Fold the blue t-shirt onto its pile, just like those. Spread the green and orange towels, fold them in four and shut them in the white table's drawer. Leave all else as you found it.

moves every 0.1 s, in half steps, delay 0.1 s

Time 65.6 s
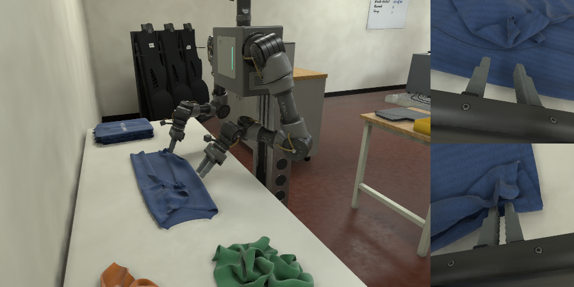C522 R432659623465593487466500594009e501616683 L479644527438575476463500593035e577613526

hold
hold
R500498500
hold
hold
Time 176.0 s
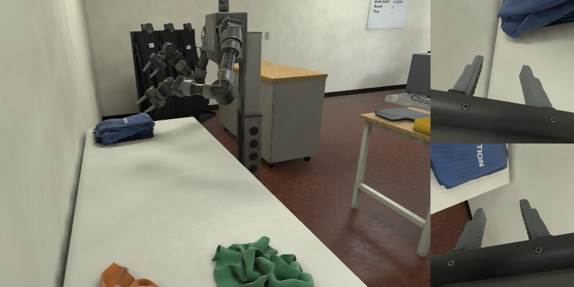C522 R383573751432569476440428464050e461596789 L393603651418555517557581513054e505575605

L475482481488528504500
L475480481488528504500
L477478482487530505500
L479480486486530503500
L478480484486528503500
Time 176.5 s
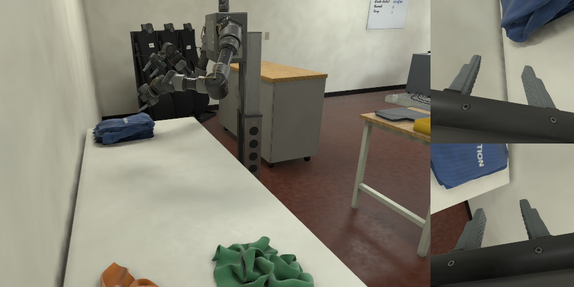C522 R383573751432569476440428464050e461596789 L386598646422555531554583488060e498566598

L476480483488526504500
L483486489493518504500
L493494495496508502500
hold
hold
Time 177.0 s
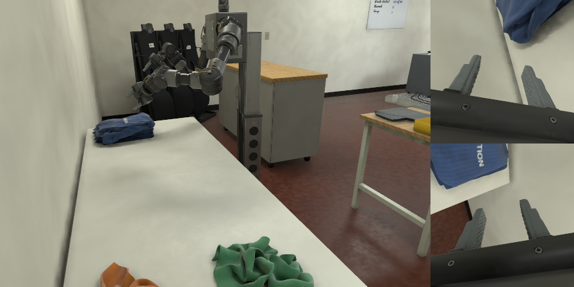C522 R383573751432569476440429464050e461596789 L382595643427556539549583473060e492560595

hold
R500506500 L500504500
R500516500e500516500 L500516500e499514498
R500530500e497532499 L500530500e499530498
R500540500e497542499 L500542500e500542500
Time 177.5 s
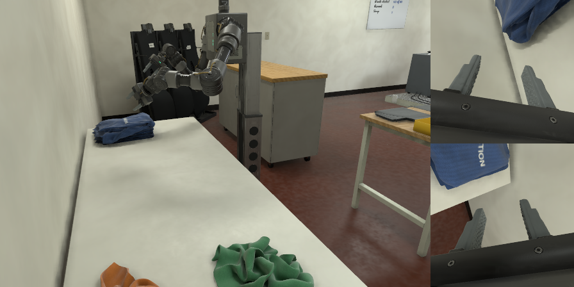C522 R383576751432569476440429464050e462597789 L383598643427556539549583473060e492561595

R500550500e506544504 L500550500e501546502
R500554500e510546506 L500554500e502548504
R500548500e504544503 L501548502e499546503
R500542500e500542500 L501542502e500542500
R500542500e500542500 L500542500e500542500
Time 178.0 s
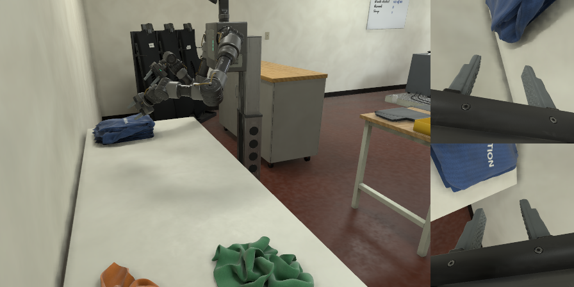C522 R383588750432569476440428464050e463609790 L383610643427556539549583474060e492573595

R500538500e497540499 L500538500e499540498
R501542502e500542500 L500542500e498542501
R501540502e499542498 L500540500e500542500
R500542500e499542498 L500540500e500542500
R500540500e497542499 L500540500e499542498
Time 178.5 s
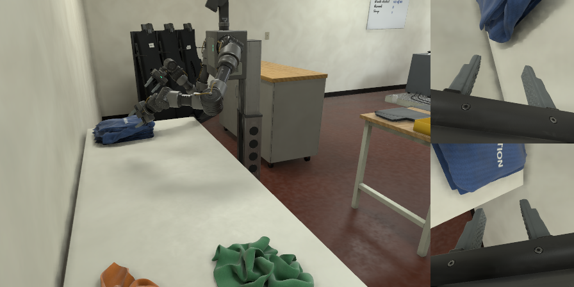C522 R383599751432569476440428464050e463620790 L382621643427556539549583474060e492584595

R500542500e500542500 L500544500e500542500
R500540500e497542499 L500540500e500542500
R500532500e490540494 L501530502e498538496
R500516500e490526494 L501516502e498524496
hold
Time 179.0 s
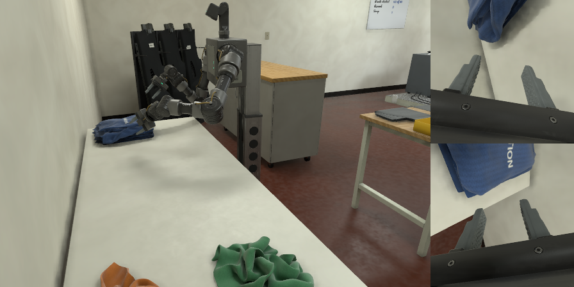C522 R383609751432569476440428464050e462631790 L383631643427556539549583474060e492595595

hold
hold
hold
hold
L492502502492508506500
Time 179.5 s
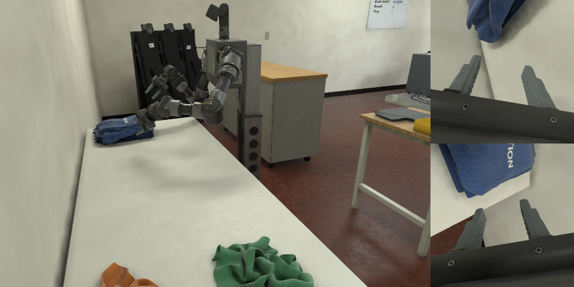C522 R383609751432569476440428464050e461632789 L383631643427556539549583474060e492596595

L483502506484514513496
L480500510480518517500
L480500510480518517500
L479500508480518517500
L480500510479518515497
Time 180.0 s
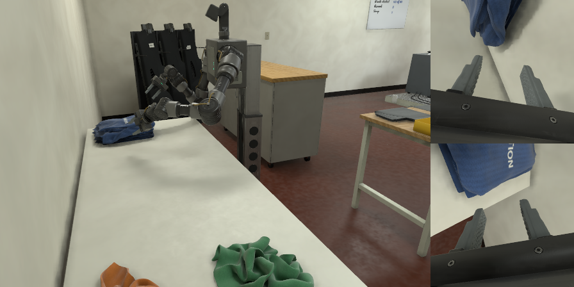C522 R383609751432569476440428464050e461632789 L378632645426553541534583455056e489596596

L480502510479516515500
L479500508480518517500
L479500508480518517500
L479500508480518517496
L479502508480516517500
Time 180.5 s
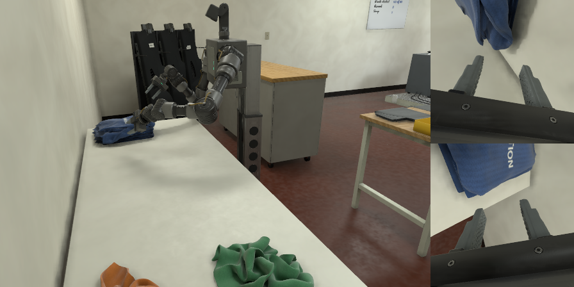C522 R383609750432569476440428464050e461632789 L373632648425550543513576436049e485596598

L479502508480516517500
L480502510480518517500
L480500510479518515496
L479500508479518515500
L479502508480518517500
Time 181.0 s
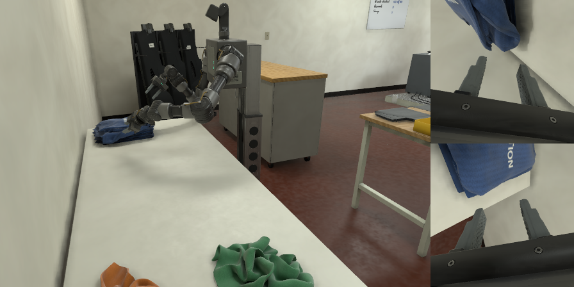C522 R383609750432569476440428464050e461632789 L368632650425547546493564423045e480595600

L480500510480518517500
L483500511480518517497
L479498508480516517500
L481502507480516514500
L479502508479518515500
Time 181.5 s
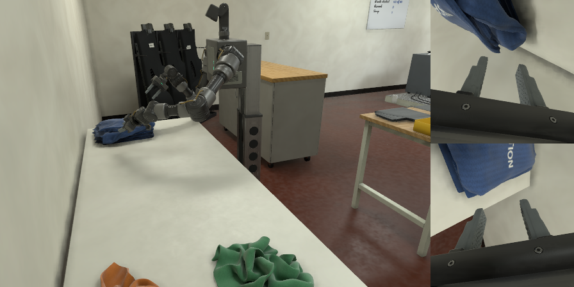C522 R383609750432569476440428464050e461632789 L362632652425544550469543415042e475594602

L480504513480518517493
L467508524480516519500
L457518531480514522494
L449522537480512522500
L448526535480512522495
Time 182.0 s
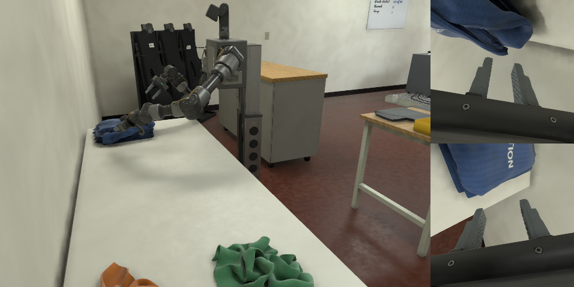C522 R383609750432569476440428464050e461632789 L353635657426541553451520415029e466593607

L450526534480512522500
L455522530481510521500
L472514519488506513500
hold
hold
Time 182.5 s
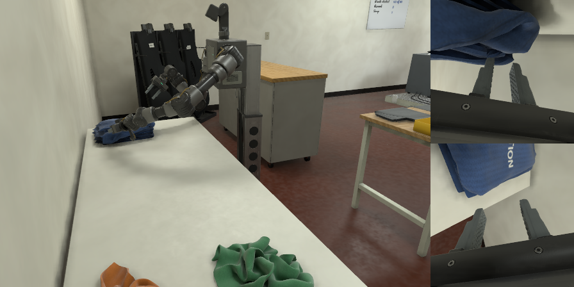C522 R383609751432569476440429464050e461632789 L343640665424537554442500418024e455593619

hold
hold
L492504506500500500495
L483510511500500500489
L480512513
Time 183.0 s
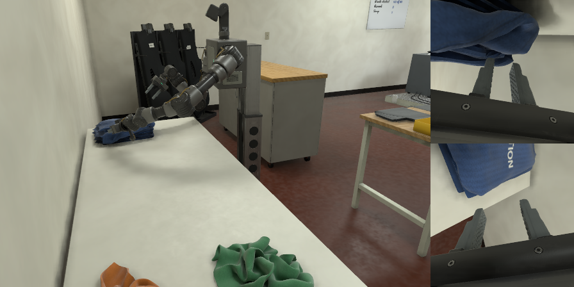C522 R383609750432569476440428464050e461632789 L342641665424537554442500418017e455593620

L479510511500500500496
L479508511
L480510510
L487512509
L491512509
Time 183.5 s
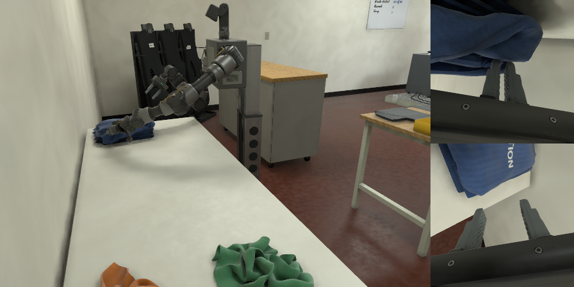C522 R383609750432569476440428464050e461632789 L336644668424537554442500419008e448593628

L494514505
L496514505
L499514503
L499514503
hold
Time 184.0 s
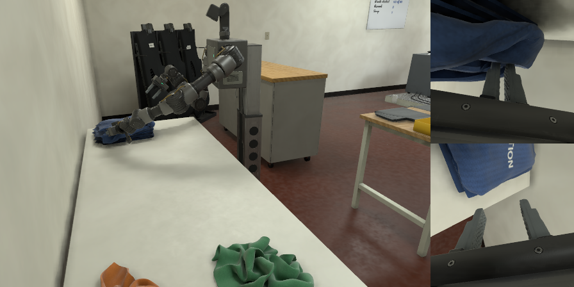C522 R383609751432569476440428464050e461632789 L335645669424536554442500418008e446593633

hold
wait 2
L498512505
L497510508
L496510513
L496510518
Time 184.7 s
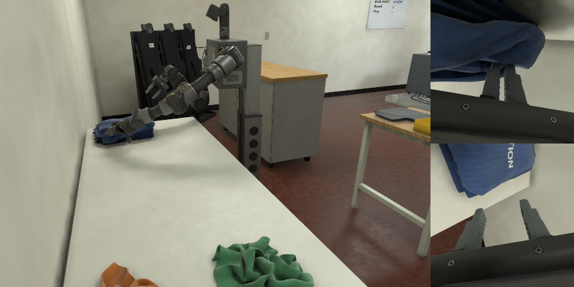C522 R383609750432569476440428464050e461632789 L335645669424536554442500418008e446593633

L496510522
L497510524
L496510522
L497510520
L497512517
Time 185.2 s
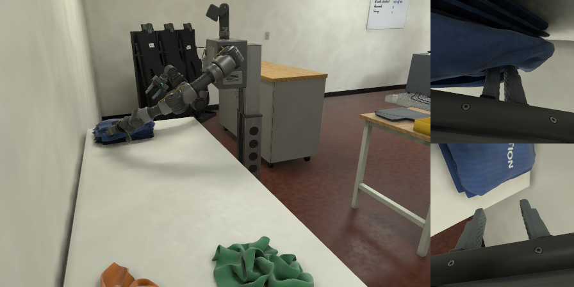C522 R383609750432569476440428464050e461632789 L334645673424536553443500418008e445593635

hold
hold
R498502501
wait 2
L499510512
L498510519
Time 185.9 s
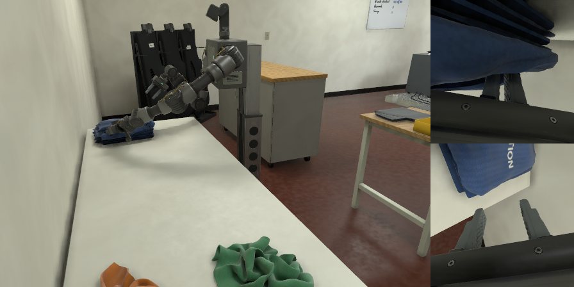C522 R383609751432569476440428464050e461632789 L333645675424536553443500418008e444593637

L496510522
L497510520
L497510521
L496508522
L496508522
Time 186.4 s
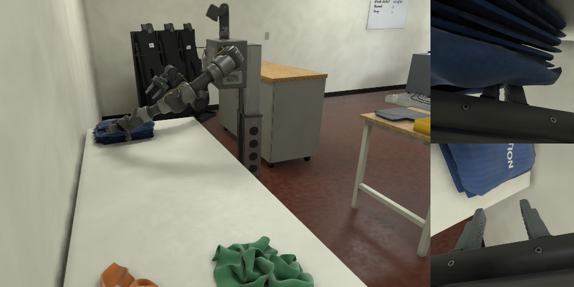C522 R383609751432569476440428464050e461632789 L332645678424536554442500418008e443593640

L497508521
L497508521
L497506521
hold
hold
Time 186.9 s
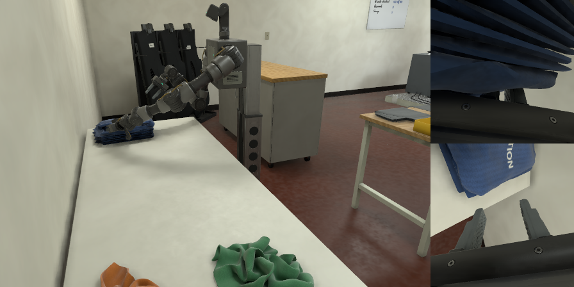C522 R383609751432569476440428464050e461632789 L331645683424537554442500418008e442592643

L502506504
hold
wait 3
L501500502
L501494502
L500488500
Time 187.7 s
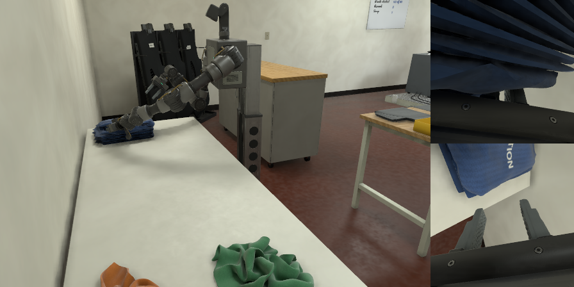C522 R383609751432569476440428464050e461632789 L331645684424537554442500418008e442592643

L503484496
L509484491
L514488484
L517490480
L520490481
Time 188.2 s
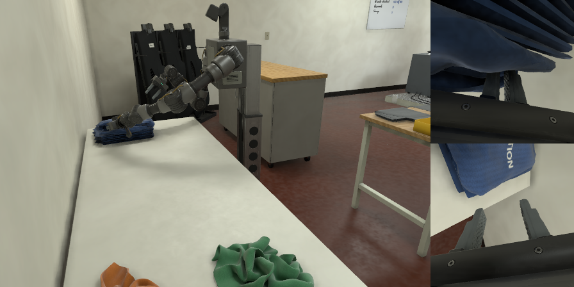C522 R383609751432569476440428464050e461632789 L333641681424537554442500418008e444592637

L518490482
L517490480
L517490480
L519490479502500499508
L522486473504498495500
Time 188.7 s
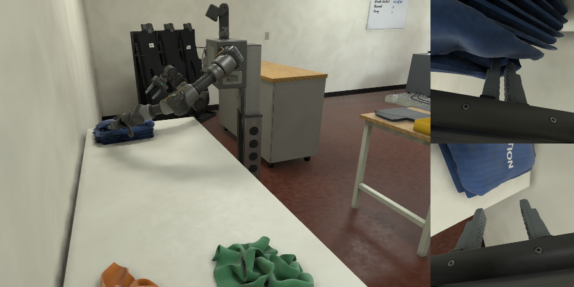C522 R383609751432569476440428464050e461632789 L337639676424537554442500418008e449593628

L527480470509494491516
L532476470512494489500
L532476470512494489524
L532478470512494489500e533504463
L534478474512494489514
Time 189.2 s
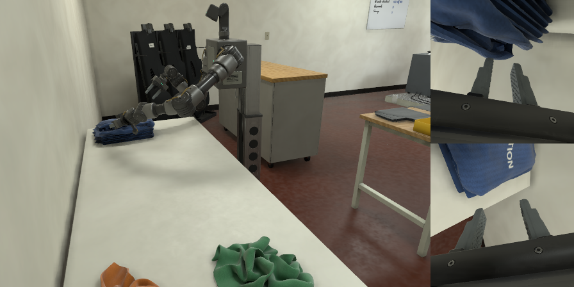C522 R383609751432569476440428464050e461632789 L345633668425539553447512416032e456593617

L535478471512492487500
L531478473511494490500
L519488484508496494500
L506494495
hold
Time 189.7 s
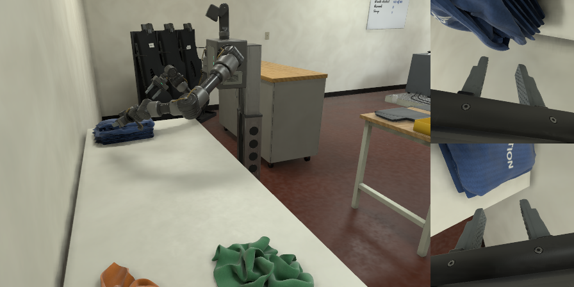C522 R383609750432569476440428464050e461632789 L352629663425540553453524415041e464593609

hold
hold
hold
L493500504512496492500
L487502509524490481500
L484502513529486478500
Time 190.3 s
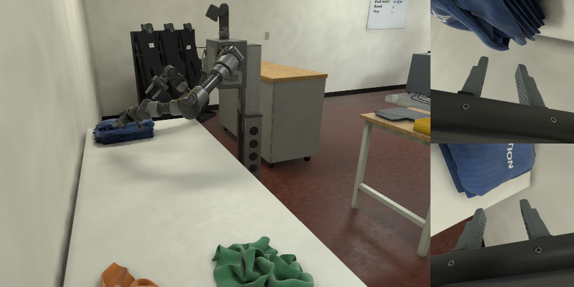C522 R383609750432569476440428464050e461632789 L352629663425540553455527415041e463593610

L486502512529486478500
L487504509529486478500
L486502507529486478500
L486504507529484478500
L486504507529486478500
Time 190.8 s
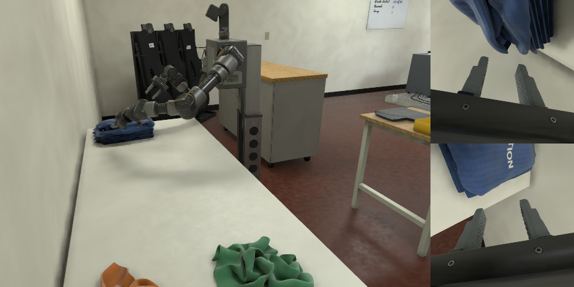C522 R383609751432569476440428464050e461632789 L348630665427540555473557422041e460594615

L486504507528486479500
L487502509528486481505
L487504509530486480500
L485504510529486478500
L485502510529486478500
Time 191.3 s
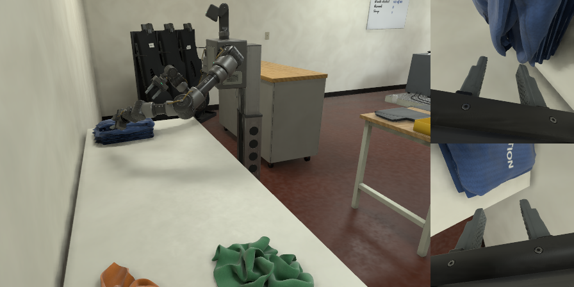C522 R383609751432569476440428464050e461632789 L344631668427539556496579439046e456596621

L485502510529486478500
L486502507528486479500
L487502509528486479500
L487504509529486478500
L486502507528486479500
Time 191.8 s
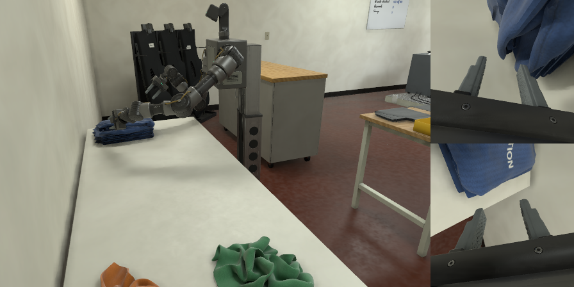C522 R383609751432569476440428464050e461632789 L340631670427538557516590460046e452596627

L491502505516492487500
hold
hold
L502498499500500500500
hold
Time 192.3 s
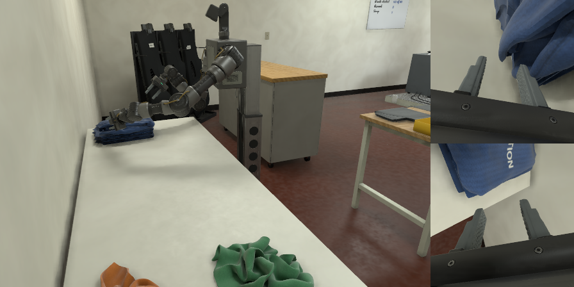C522 R383609751432569476440428464050e461632789 L338632671428538558529593477046e450596630

L498502501500498500500
L495512512501492502500
L492520524502484504505
L491524531503482505500
L491522531503482505500
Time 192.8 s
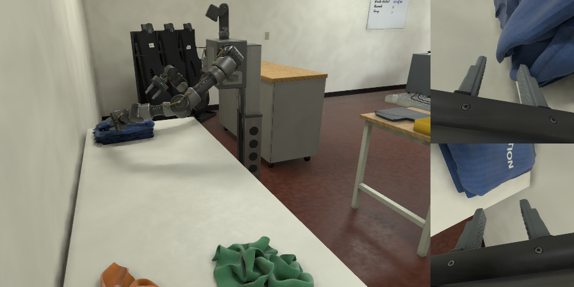C522 R383609751432569476440429464050e461632789 L337634673424537554530593479050e452600632

L489516526501488502500
L484506522
L481502516
L482502518
L482502518
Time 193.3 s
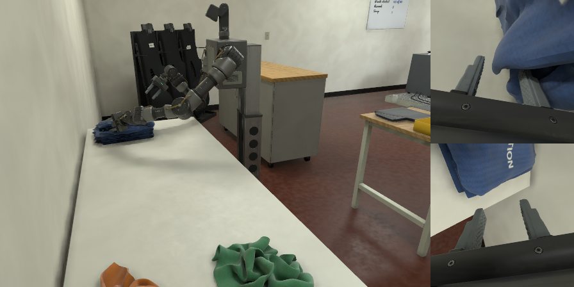C522 R383609751432569476440428464050e461632789 L333638680419534548530594483051e451603640

L482500518
L484502517
L483500515
L489500510
hold
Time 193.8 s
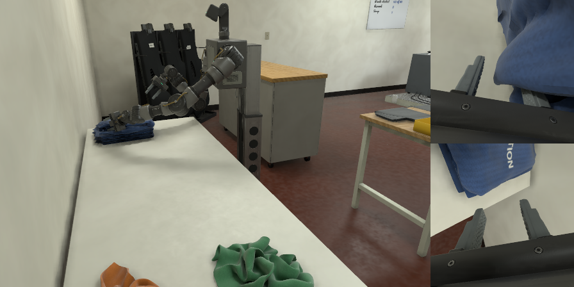C522 R383609751432569476440428464050e461632789 L329638684419534548530594483051e446599646

hold
hold
hold
hold
L500500500500500500460
L500500500501500502460
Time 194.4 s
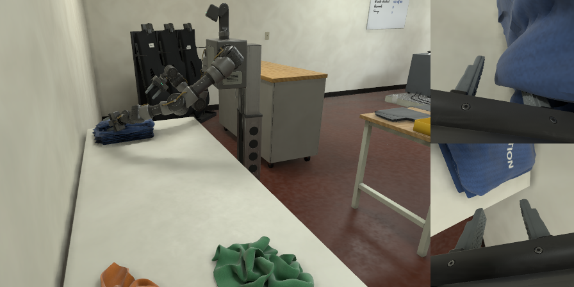C522 R383609751432569476440428464050e461632789 L328638685419535547530594482051e445599646

L500500500501500502460
L501500502500500500467
hold
hold
hold
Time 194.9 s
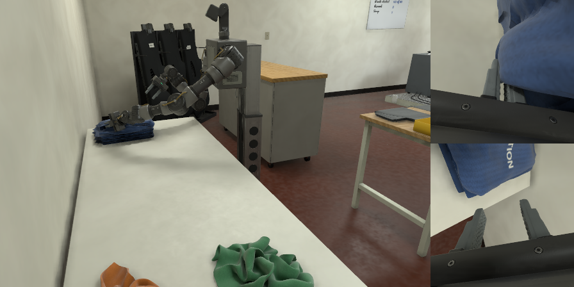C522 R383609751432569476440428464050e461632789 L328638685419534548529594483007e445599646

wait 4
L504498494
L506496486
L508496485
L508498485
L508498485
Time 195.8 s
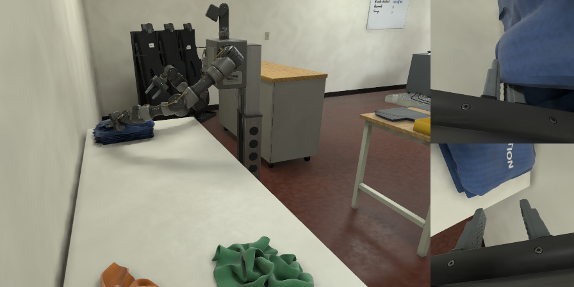C522 R383609751432569476440428464050e461632789 L329637682419534548529594483007e447600644

L508496485
L508498485
L507502483
L508502485
L507500487
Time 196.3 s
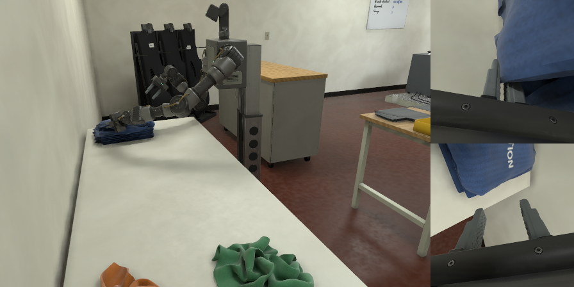C522 R383609751432569476440428464050e461632789 L331638678419534547529594483007e449601641

L509502487
L509502487
L507502492
hold
hold
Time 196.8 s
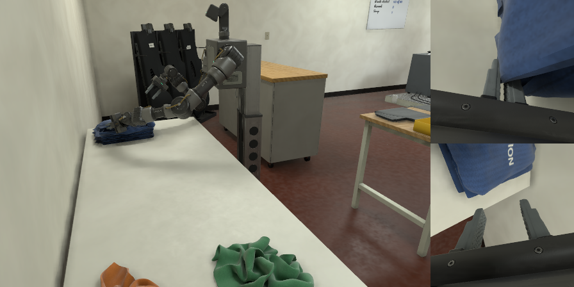C522 R383609751432569476440428464050e461632789 L333638675419534548529594483007e451602638

hold
hold
L499508503
L496516506500500500514
L498512505500500500504
L499502503500500500511
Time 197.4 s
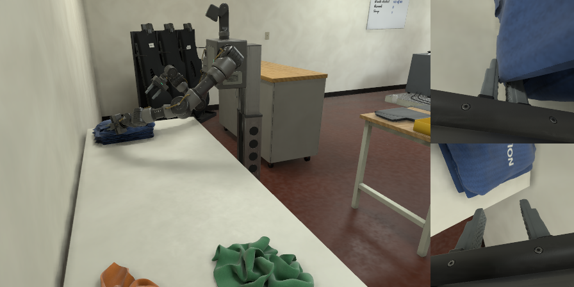C522 R383609751432569476440428464050e461632789 L333640676419534548529594483018e450602639

L500496500
hold
hold
L502498499
L512494492
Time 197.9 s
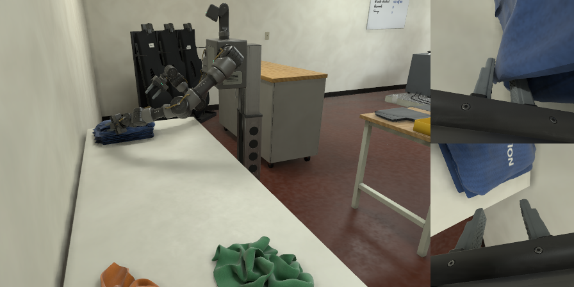C522 R383609751432569476440428464050e461632789 L333640676419534548529594483022e450602639

L521492485
L528490479
L528488481
L527490482
L527490482
